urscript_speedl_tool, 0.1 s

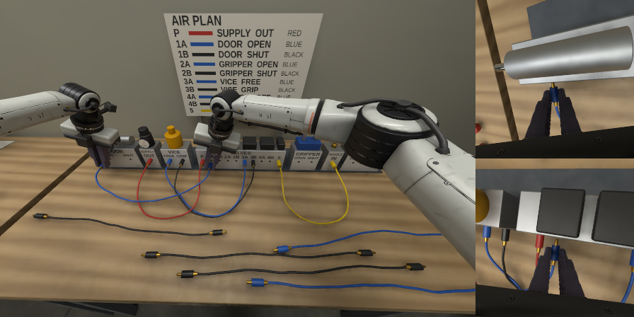R -99 397 417, -28 94 17, 96 29 -2, 14. L -493 395 426, -34 94 6, 94 34 -2, 14. Base. Head 0 41. Camera 454, 0 66 75, 100 0 0

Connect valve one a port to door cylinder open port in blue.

speedl(in_tool([0.042, 0.003, 0.009, 0.00, 0.00, 0.00]), a=5) # right
rq_move(255) # right
speedl(in_tool([0.033, 0.005, 0.008, -0.02, -0.05, 0.11]), a=5) # left
rq_move(255) # left
set_base([0.000, 0.000, 0.00])
set_head([0.00, 0.00])
